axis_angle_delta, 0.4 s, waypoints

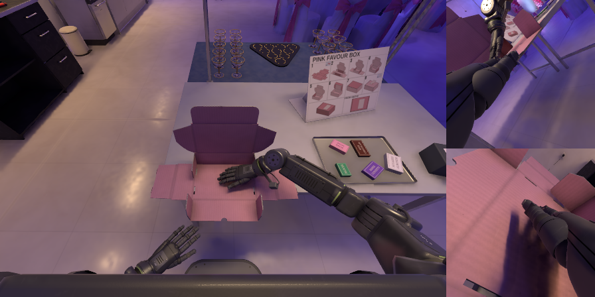R 427 -69 767, -8 7 -99, 9 99 6, 25, tips 47 87 63, 22 120 81, 3 129 85, -15 122 82, -33 103 72. L 200 131 751, 31 -31 -90, -63 64 -44, 25, tips 47 -87 62, 23 -120 81, 3 -129 86, -15 -122 82, -34 -103 71. Base. Head 0 53. Camera 122 1 1415, 60 0 -80, 0 -100 0

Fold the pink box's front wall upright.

right position: -0.2 -0.3 -0.9; rotation: -0.90 0.44 0.00 2.9; gripper: 1.0; thumb: 0.1 0.0 0.0; index: 0.0 0.1 0.0; middle: -0.3 -2.6 1.9; ring: 0.1 -0.1 0.1
left position: 2.4 -5.9 -4.4; rotation: -0.77 -0.43 0.47 1.0; gripper: 2.5; thumb: 0.0 0.0 0.0
base: 0.0 0.0 0.0
